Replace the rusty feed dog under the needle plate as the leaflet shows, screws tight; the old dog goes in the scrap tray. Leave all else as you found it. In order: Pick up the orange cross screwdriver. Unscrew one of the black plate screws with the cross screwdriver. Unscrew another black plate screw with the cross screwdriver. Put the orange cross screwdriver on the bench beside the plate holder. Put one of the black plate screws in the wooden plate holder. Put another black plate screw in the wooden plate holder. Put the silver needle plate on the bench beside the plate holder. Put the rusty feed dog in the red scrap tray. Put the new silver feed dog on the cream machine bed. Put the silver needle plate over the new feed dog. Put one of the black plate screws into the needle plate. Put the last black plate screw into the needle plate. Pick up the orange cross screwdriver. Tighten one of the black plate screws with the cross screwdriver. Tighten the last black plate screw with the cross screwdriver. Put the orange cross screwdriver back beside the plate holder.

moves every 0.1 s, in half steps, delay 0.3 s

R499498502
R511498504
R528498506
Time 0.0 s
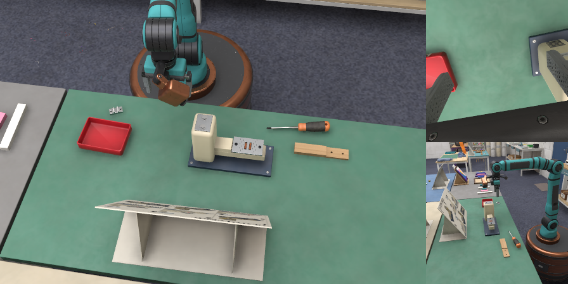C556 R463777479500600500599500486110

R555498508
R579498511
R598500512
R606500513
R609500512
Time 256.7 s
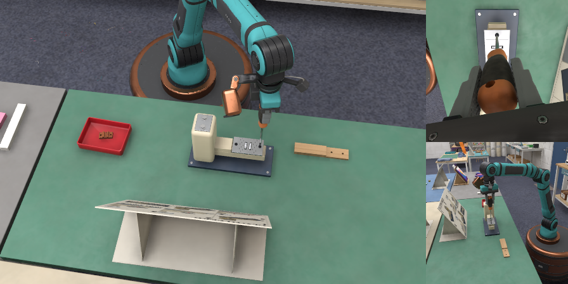C556 R531765447499600500511500401033

R494496504499364497500
R495496502501362498500
R497496503500362500500
R497496503500362500500
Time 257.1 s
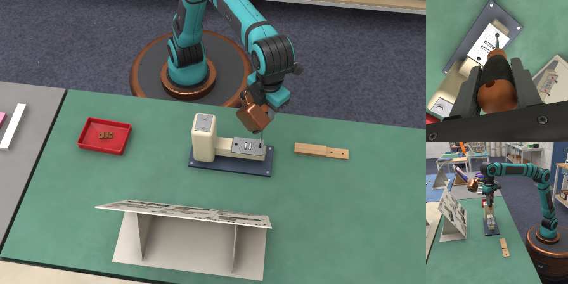C556 R531764447499600500574501432033

R499496504500364500500
R495496502501364498500
R496496500501364498500
R494498500501362498500
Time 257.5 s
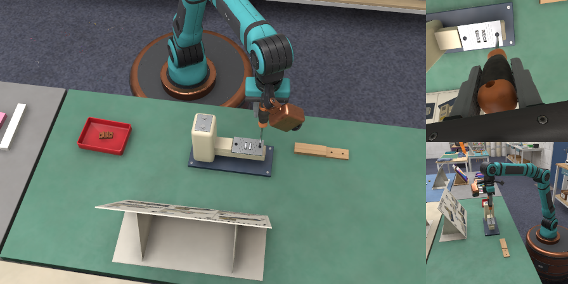C556 R530764447499600500599501514033

R497498501500362500500
R497496503500362500500
R497496501500362500500
R498496499502362501500
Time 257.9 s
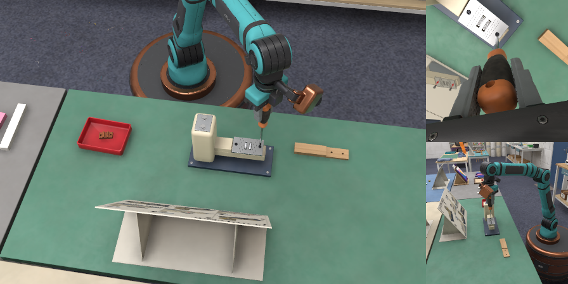C556 R530764447500600500568500574033

R499498497502364501500
R497498501500364500500
R499496502500364500500
R499494504500362500500
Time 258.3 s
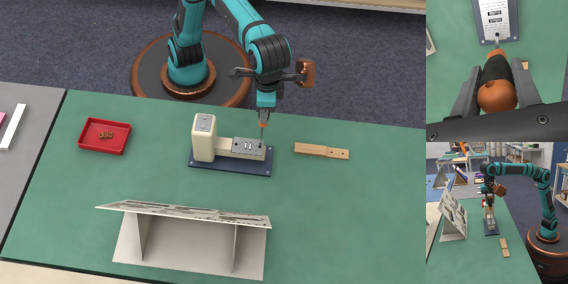C556 R530764447500600500495500600033

R501496503499362502500
R501498503499362502500
R501498503499370502500
R500500504499406502500
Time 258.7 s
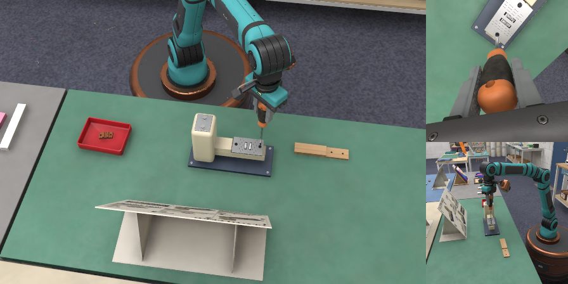C556 R530764447500600500426500568033

R501508503
R497512501500482500500
R497512501500502500500
R497508503500542500500
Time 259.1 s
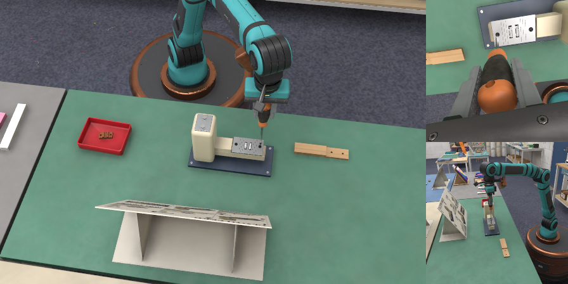C556 R530765447500600500400500497033

R497504501500586500500
R499502502500620500500
R496500500501634498500
R496500500501636498500
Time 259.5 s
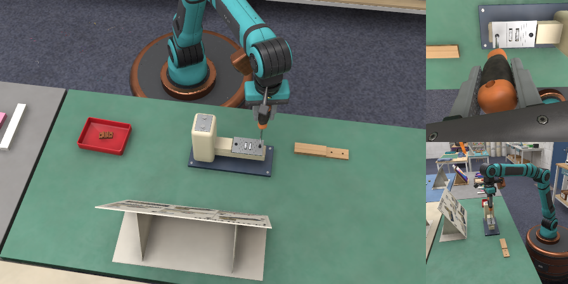C556 R530767447499600500400499499033

R496500505499638497500
R498500506498638499500
R498500506498638499500
R500500506498638499500
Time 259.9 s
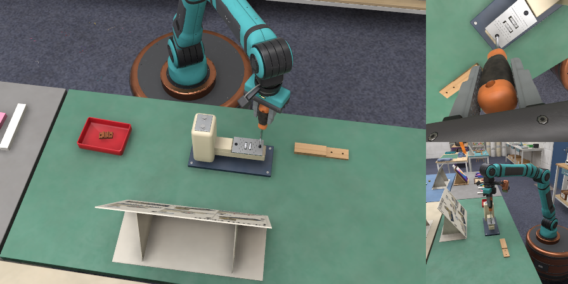C556 R530767447499600500429499571033

R496500505499638497500
R496500505499638497500
R499500504499638497500
R501500503500638500500
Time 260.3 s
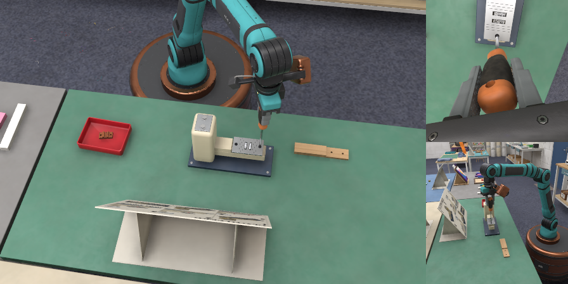C556 R530767447499600500500500600033

R501500503500638500500
R500500504498638499500
R500500504498638499500
R500500504498638499500
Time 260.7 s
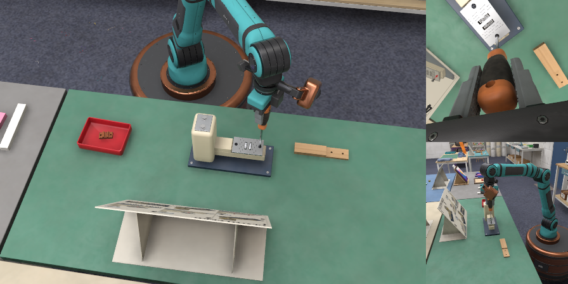C556 R530767447500600500571500570033

R499500502500638500500
R500500500500638500500
R500500500500638500500
R500500500500638500500
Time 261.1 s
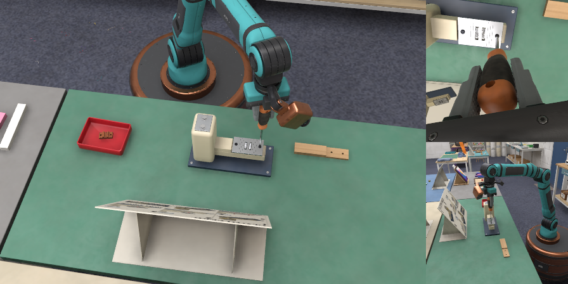C556 R530767448500600500600500509033

R500500500500638500500
R499500504498638499500
R498498499500630500500
R502494501499594502500
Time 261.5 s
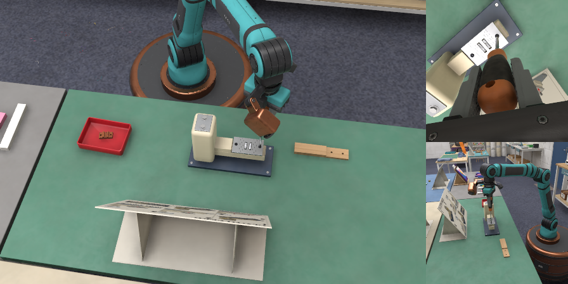C556 R531767447500600500577500436033

R499488502500552500500
R499484504
R496480505
R496484505
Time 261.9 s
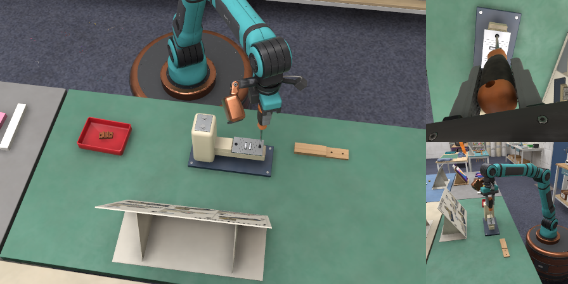C556 R531767447500600500515500401033

hold
hold
hold
R499496502500456500500
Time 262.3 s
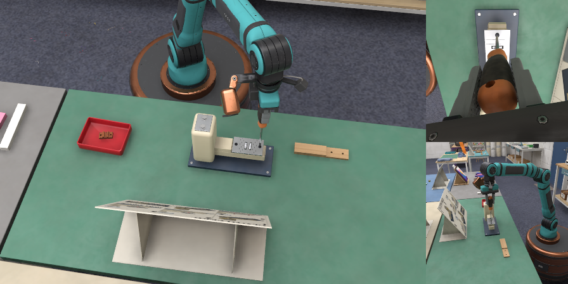C556 R531765447500600499507499400033

R499496504500412500500
R497496503500376500500
R497496503500366500500
R497496503500364500500
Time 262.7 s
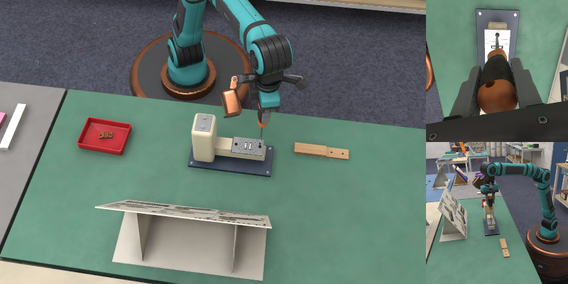C556 R531765447500600500526500403033

R499496504500364500500
R499496504500364500500
R499496504500364500500
R497496503500362500500
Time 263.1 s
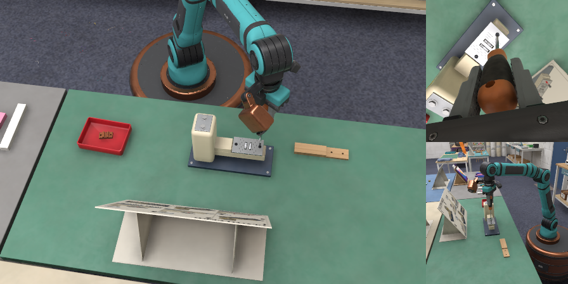C556 R530765447500600500580500440033

R497496503500362500500
R493496502501362498500
R493496502501364498500
R494496500501364498500
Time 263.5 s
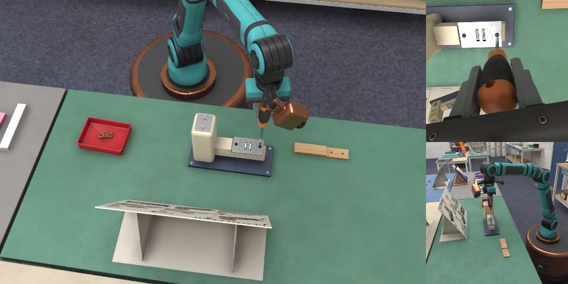C556 R530765448499600500597501524033

R497496501500362500500
R497496501500362500500
R500498500502362501500
R500498500502364501500
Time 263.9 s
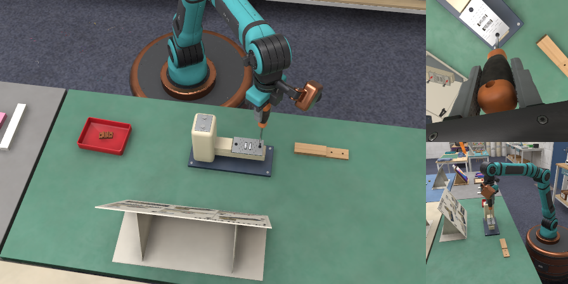C556 R530764447500600500552500586033

R501498498502364501500
R497496501500362500500
R497496503500362500500
R497496503500362500500
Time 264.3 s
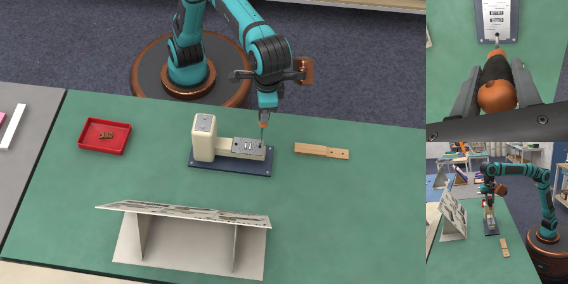C556 R530765447500600500486500599033

R501496503499364502500
R501496503499364502500
R501498503499370502500
R497502503500406500500
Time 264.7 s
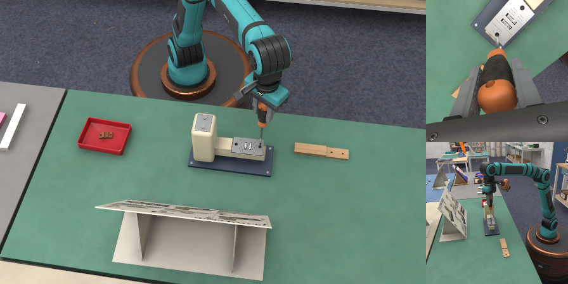C556 R530765447500600500420500560033

R497508501500448500500
R497512501
R501512503499502502500
R500508504499542502500
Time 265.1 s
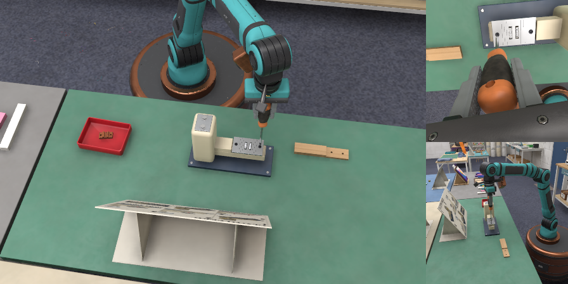C556 R530765447500600500400500495033

R497502503500586500500
R495500502501620498500
R495500502501634498500
R495500502501638498500
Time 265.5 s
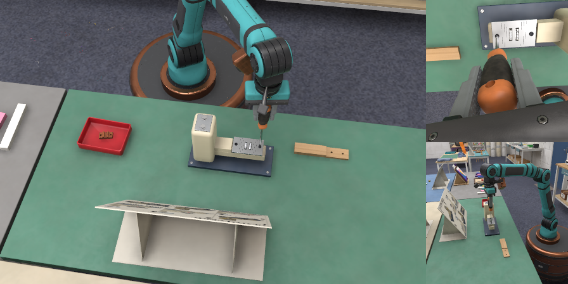C556 R530767447499600499400499504033

R499500504500638500500
R499500504500638500500
R499500504500638500500
R498500506498640499500
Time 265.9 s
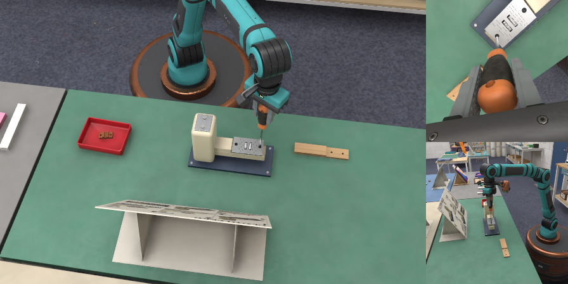C556 R530767447499600500437500577033

R496500505499640497500
R496500505499640497500
R496500505499638497500
R499500502500638500500
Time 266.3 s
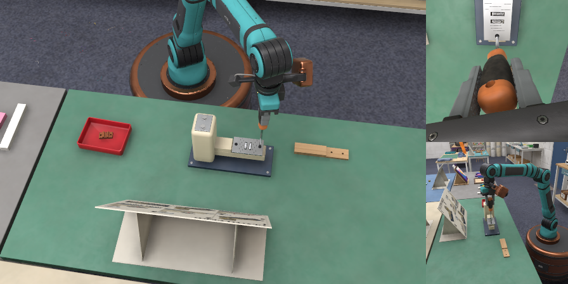C556 R530767447499600500510500600033

R499500502500638500500
R501500503500640500500
R500500506498640499500
R502500505497640501500
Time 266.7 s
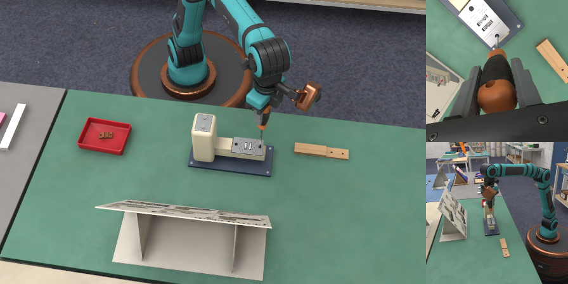C556 R530767447500600500577500564033

R504500501499638502500
R501500503500638500500
R500500500500638500500
R499500502498638499500
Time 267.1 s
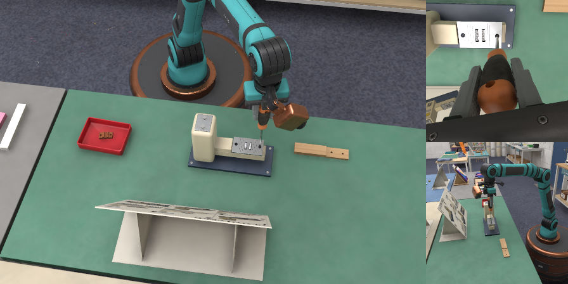C556 R530767448500600500599500490033

R500500500500638500500
R500500500500638500500
R500498500500632500500
R500494500500596500500
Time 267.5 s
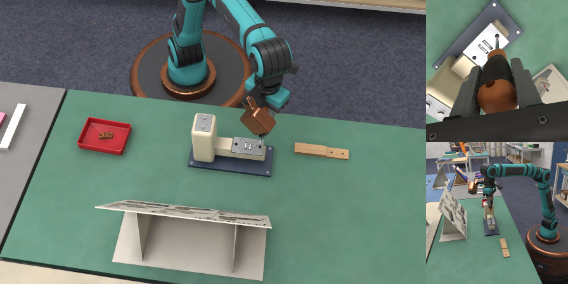C556 R531767447500600500563500423033

R499488502
R497482501
R497478503
hold
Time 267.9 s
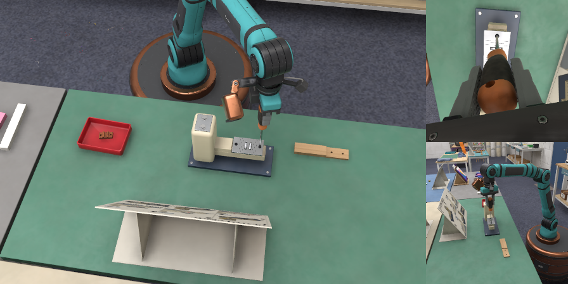C556 R531767447499600500511500401033

hold
hold
hold
R499496504500456500500
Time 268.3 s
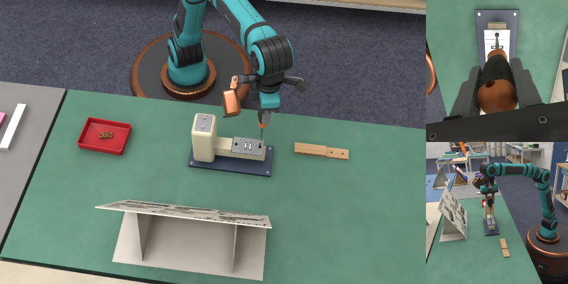C556 R531765447500600500507500400033

R499496504500412500500
R498496506500378500500
R497496507498368499500
R495496507498364499500
R495496502501362498500
